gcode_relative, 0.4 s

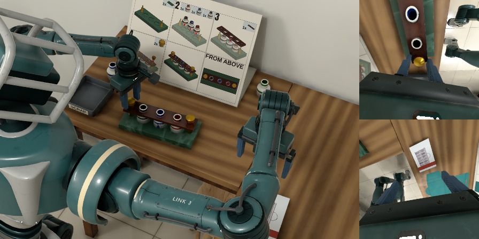R 361 -448 242, 0 0 -100, 0 -100 0, 110. L 471 28 88, 0 0 -100, -99 17 0, 40. Base. Camera -505 -719 1412, 56 33 -76, 53 -85 2

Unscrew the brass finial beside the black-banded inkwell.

T2 G91 G1 X0.0 Y-0.1 Z0.1 A0.0 B0.0 C0.0 S29.6
